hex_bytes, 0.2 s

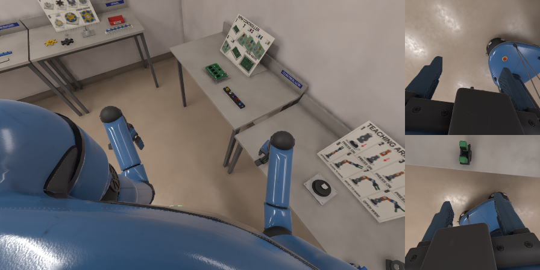R 312 724 315, 15 98 14, 71 0 -70, 68. L -350 727 396, 0 100 0, 94 0 -34, 94. Base. Camera 1681, 0 85 52, 100 0 0

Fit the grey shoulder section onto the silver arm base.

87AAB286677A86694E46D800800800800800800000800800800
